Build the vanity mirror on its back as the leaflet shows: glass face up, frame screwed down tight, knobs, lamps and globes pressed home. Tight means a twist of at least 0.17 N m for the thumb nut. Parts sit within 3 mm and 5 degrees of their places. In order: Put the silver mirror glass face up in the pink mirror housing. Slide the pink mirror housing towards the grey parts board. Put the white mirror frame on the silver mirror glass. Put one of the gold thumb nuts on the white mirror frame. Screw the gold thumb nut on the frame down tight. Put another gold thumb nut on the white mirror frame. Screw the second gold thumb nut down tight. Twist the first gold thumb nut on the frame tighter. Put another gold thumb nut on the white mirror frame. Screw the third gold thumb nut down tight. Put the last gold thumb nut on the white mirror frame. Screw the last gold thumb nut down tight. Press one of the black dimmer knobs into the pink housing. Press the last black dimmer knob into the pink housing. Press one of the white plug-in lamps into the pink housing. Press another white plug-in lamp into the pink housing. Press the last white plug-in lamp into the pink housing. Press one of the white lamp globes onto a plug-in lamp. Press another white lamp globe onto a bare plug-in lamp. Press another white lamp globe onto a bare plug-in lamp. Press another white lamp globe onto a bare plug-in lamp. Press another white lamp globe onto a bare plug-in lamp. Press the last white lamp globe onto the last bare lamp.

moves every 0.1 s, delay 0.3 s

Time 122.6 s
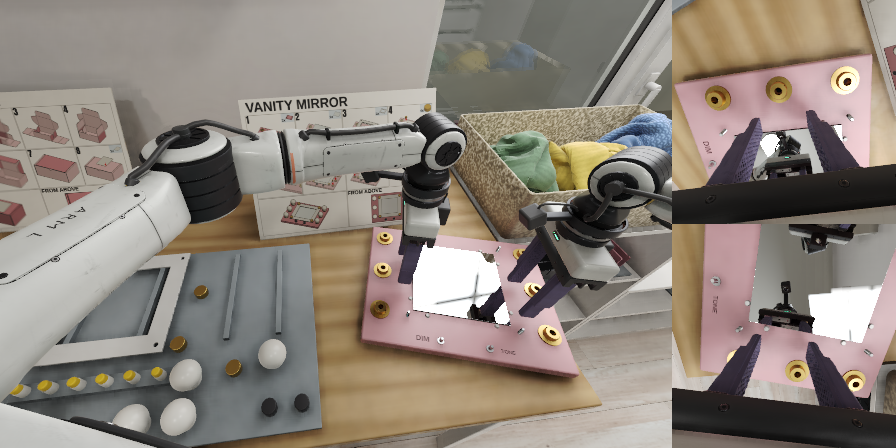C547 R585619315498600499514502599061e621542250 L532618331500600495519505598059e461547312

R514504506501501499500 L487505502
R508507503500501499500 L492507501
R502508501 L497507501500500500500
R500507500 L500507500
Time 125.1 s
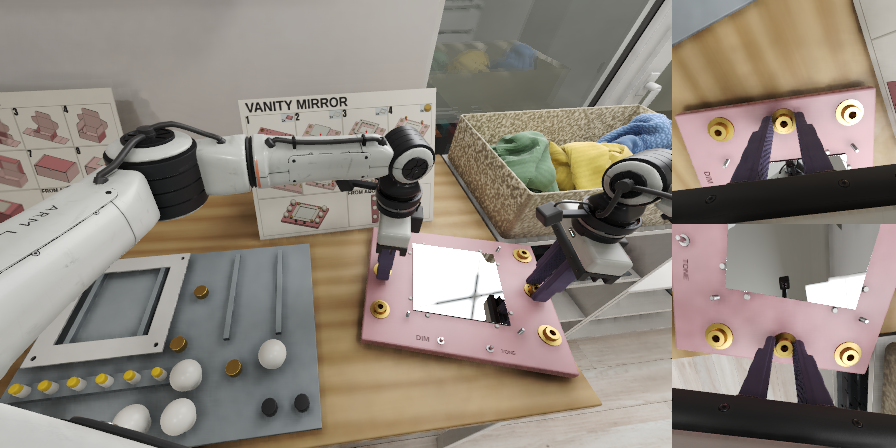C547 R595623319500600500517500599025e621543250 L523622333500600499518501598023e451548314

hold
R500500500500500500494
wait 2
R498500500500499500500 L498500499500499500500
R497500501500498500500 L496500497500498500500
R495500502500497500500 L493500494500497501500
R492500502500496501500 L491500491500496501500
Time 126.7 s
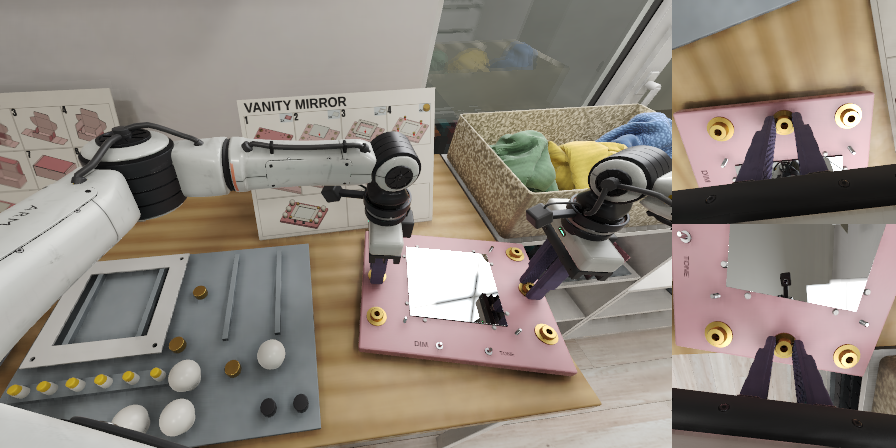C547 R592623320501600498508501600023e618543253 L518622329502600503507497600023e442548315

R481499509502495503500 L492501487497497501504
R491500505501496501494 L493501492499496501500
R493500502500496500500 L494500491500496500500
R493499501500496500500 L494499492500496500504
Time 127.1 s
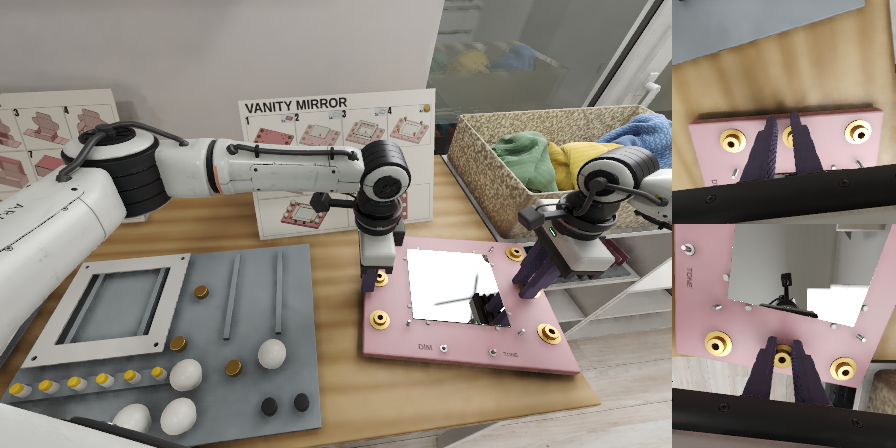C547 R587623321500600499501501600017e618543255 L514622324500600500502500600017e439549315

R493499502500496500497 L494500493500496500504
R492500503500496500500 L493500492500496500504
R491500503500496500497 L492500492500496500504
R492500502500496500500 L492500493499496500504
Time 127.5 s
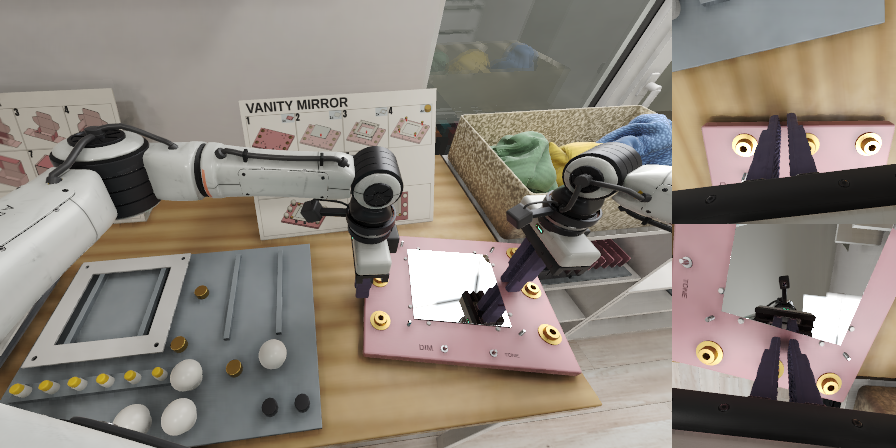C547 R584623323500600500495500600006e616544256 L510622320500600500495500600006e436549315

R494500502500497500500 L494500494499497500490
R496500502500498500500 L496500495500498500500
R498500501
R499500500
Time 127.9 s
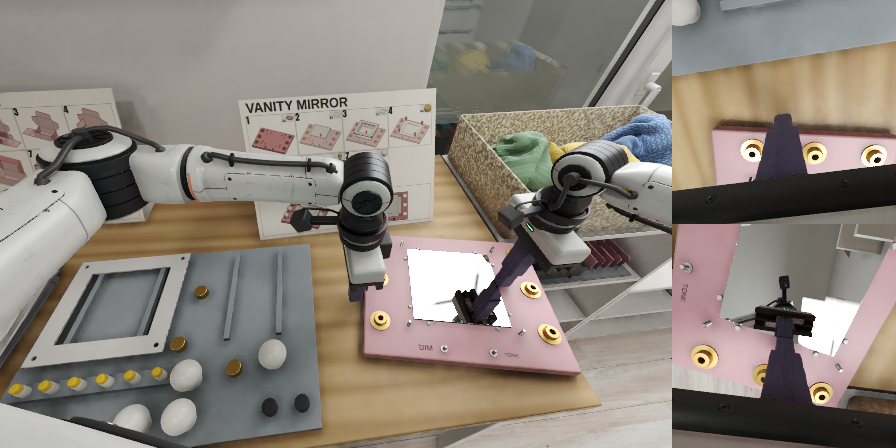C547 R580623324500600500489500599000e615544258 L507622317500600500490500599000e433549315

hold
hold
R500497500 L500491499
R500493500 L500480499
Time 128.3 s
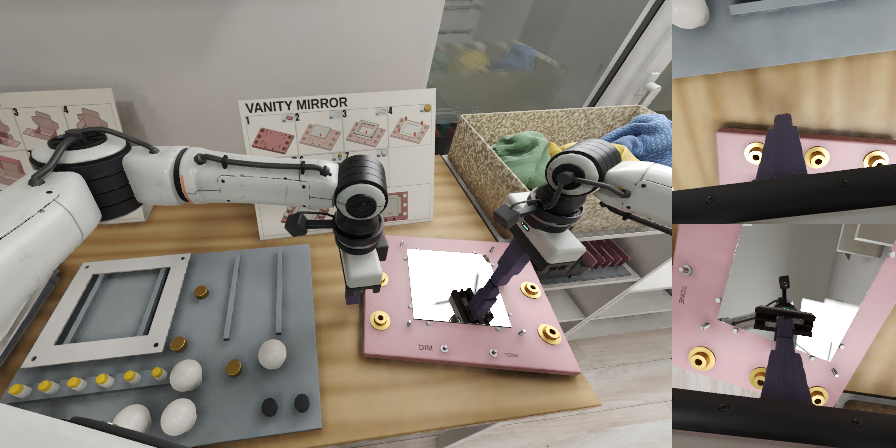C547 R579623324500600500487500599000e614544259 L506622316500600500488500599000e432549315

R502488500 L498469500
R504486500 L494463499500500500514
R512489502500503501500 L482468497500500500509e483481499
R521494504500506501500 L470478494499500501516
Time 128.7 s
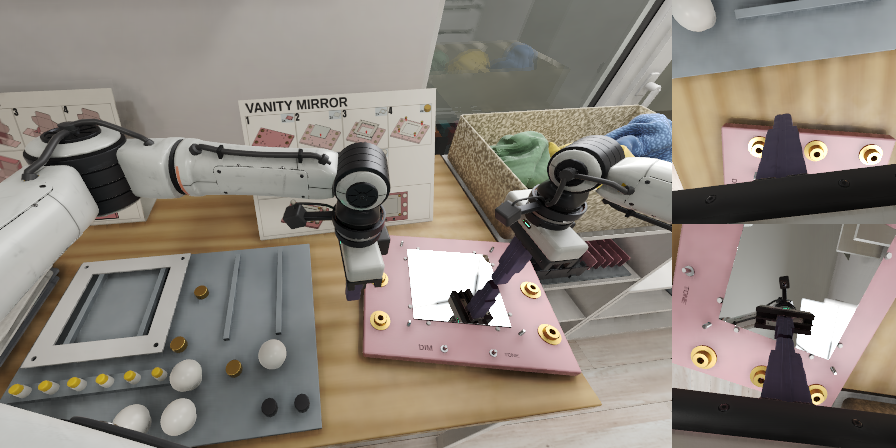C547 R579620324500600500487500599000e614543259 L506614315500600500488500599000e431546315

R526498505500506501500 L462488492
R527500504500506501500 L459497491500500500510
R528500505500507501500 L458499491
R527500505500506500500 L458500491499501501524
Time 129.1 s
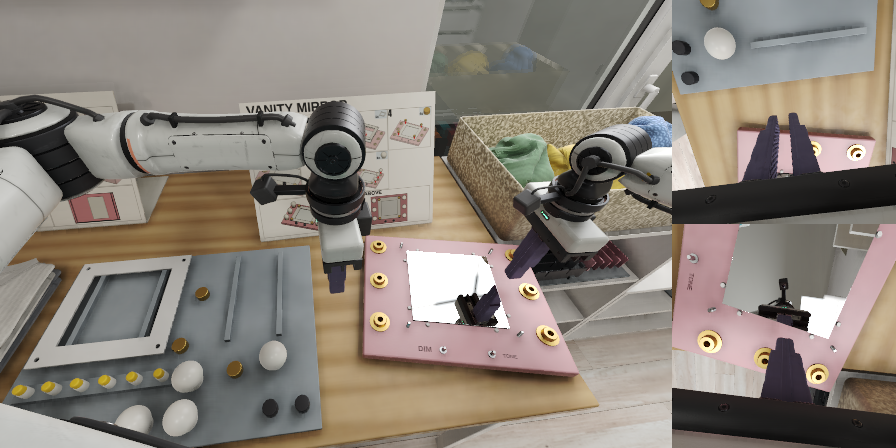C547 R586618325499600500493500600000e616542257 L496605314500600499488501599008e424542315

R527500505500506500500 L458501491
R526501505500506500500 L458501491500500501508
R521505504500505500500 L458500491500500500500
R514509502500504500500 L458500491499500500509
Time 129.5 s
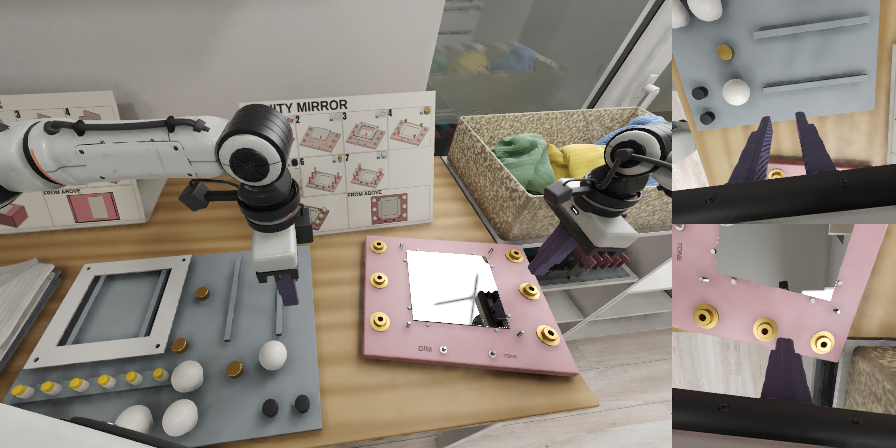C547 R600618328497600500504500600000e617542255 L475605309500600499489501599032e401541306

R507512501 L458500491499500501500
R502513500 L458500491500500501507
R500514500 L458500491
R500513500 L458500491
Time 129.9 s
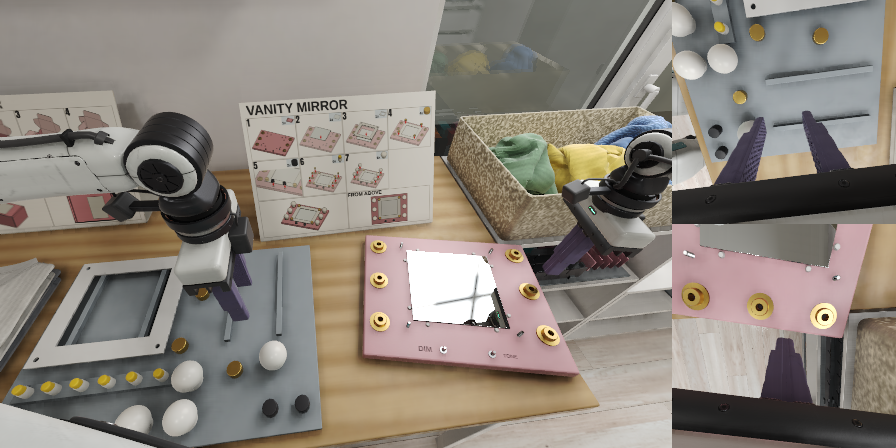C547 R606621329497600499510501600000e617543255 L459605306501600499489501599049e387541296

R500510500 L458500492
R500507500 L458500491e478497452
R500504500e501500499 L458500491e482498451
L458500491499501501500e486497451
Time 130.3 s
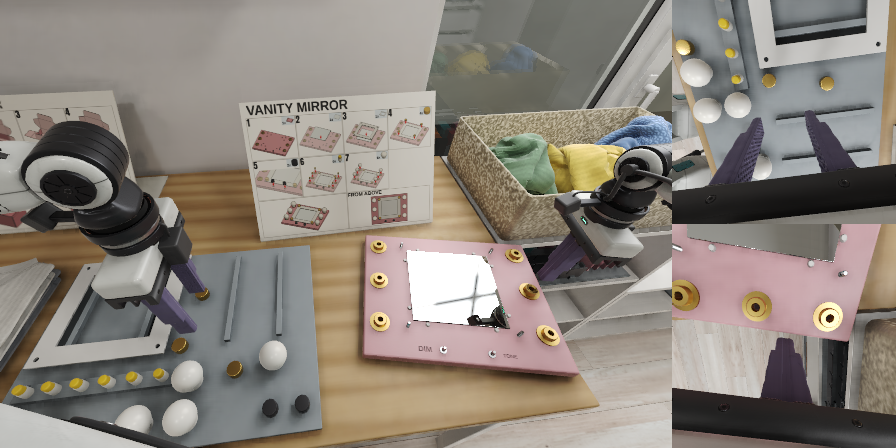C547 R606626328497600499509501600000e617546255 L440605302500600500489500599056e372539278

Re500499499 L458499491e490496451
L457499491
L458500492
L460501492
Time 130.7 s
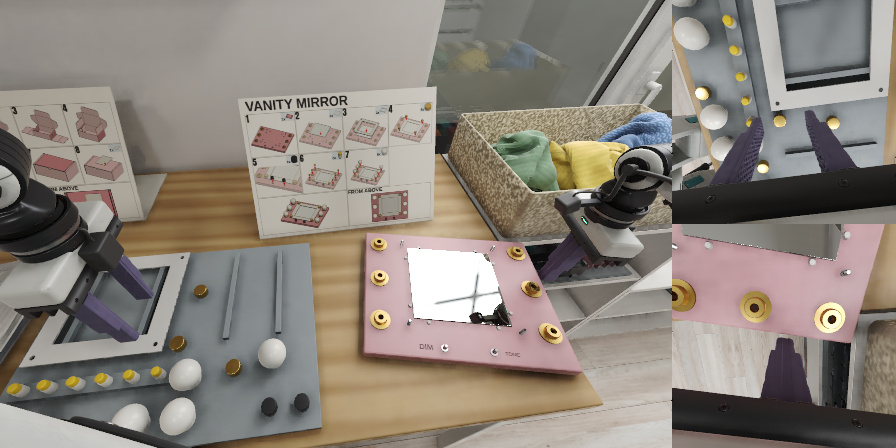C547 R606626329497600500510501600000e617544255 L421602299500600499490501599056e363535256

L468500493
L477500495
L488500497
L496500499
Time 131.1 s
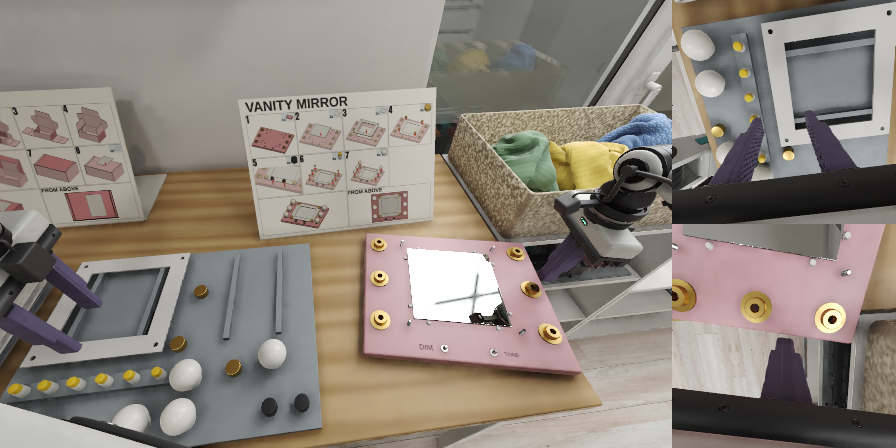C547 R606626328497600500509501600000e617545255 L403603295500600499489501599056e361533235

hold
hold
R498500500
R497500500
R495500501
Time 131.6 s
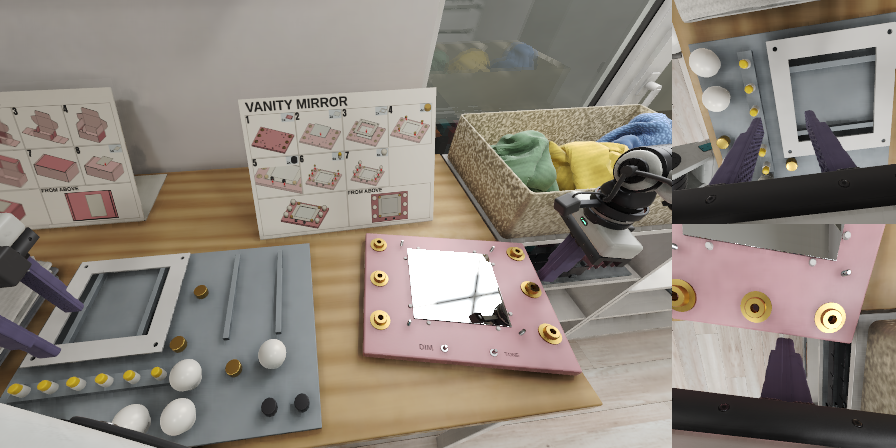C547 R606626328497600500510501600000e617545255 L399603294500600499490501599056e361532230

R494500501
R494500500
R492500500
R490500501
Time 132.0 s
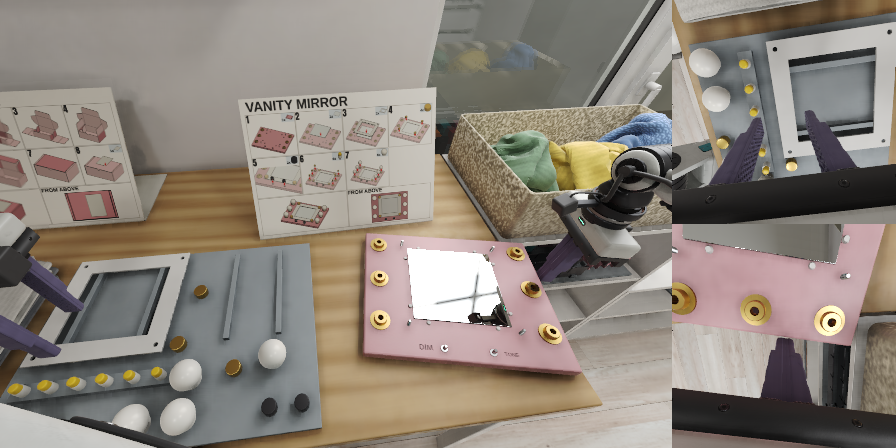C547 R605626329497600500510501600000e617545256 L399603294499600499490501599056e361532230

R487499502
R485499502
R482500502
R479500502
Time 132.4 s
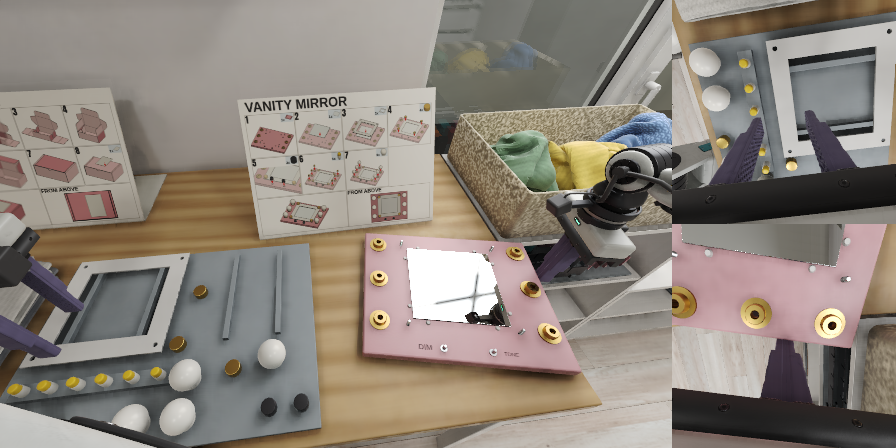C547 R604626328499600499510501599000e616544256 L399603294499600499490501599056e361532230

R475500503501498504500
R474500503 L498501500
R473500503
R472500503
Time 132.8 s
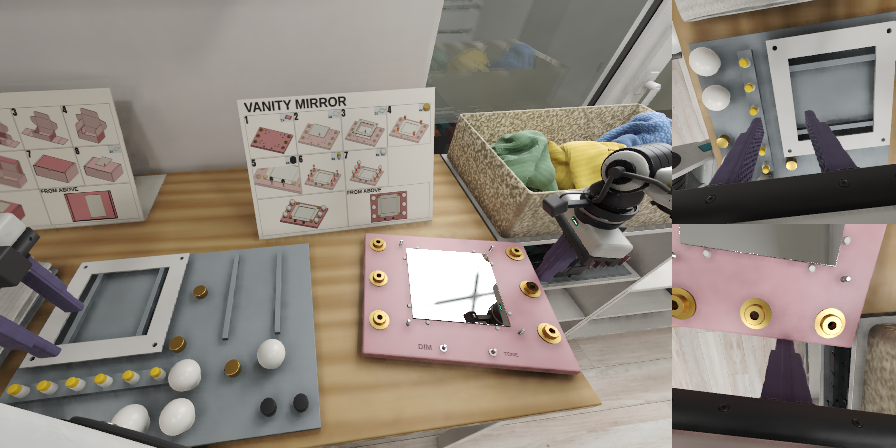C547 R604626329501600499511501599000e616544256 L398603294499600499490501599056e361532230

hold
hold
R473500503
R476500503 L499501500
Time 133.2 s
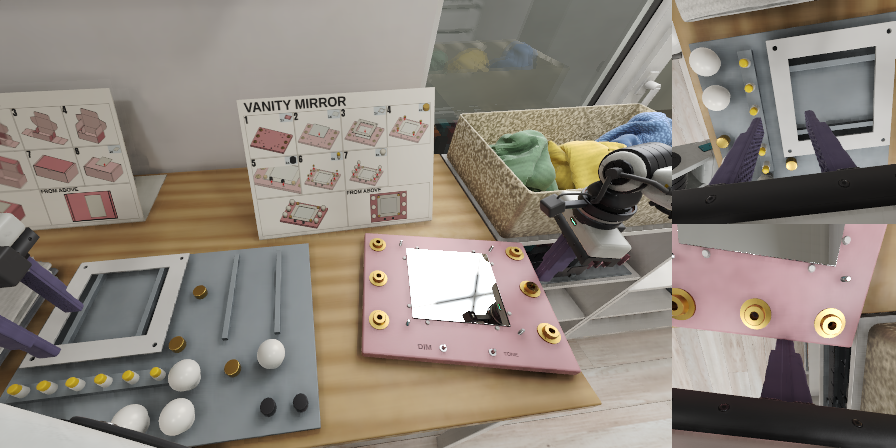C547 R604626329502600500511500599000e616544256 L398602294499600499489501599056e361532230

R478500503
R481500503
R482499503
R483499503
R483498503
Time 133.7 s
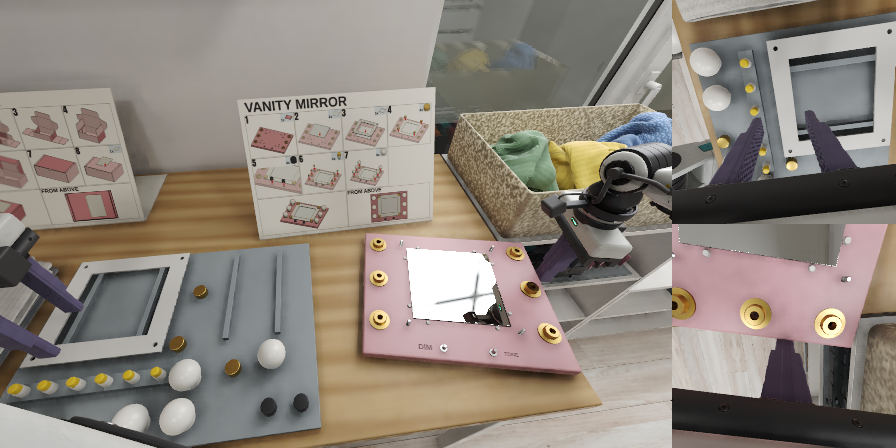C547 R604626328501600500511500599000e616544256 L398602294499600499489501599056e361532230

R483497503
R483496503
R483495503
R483494503
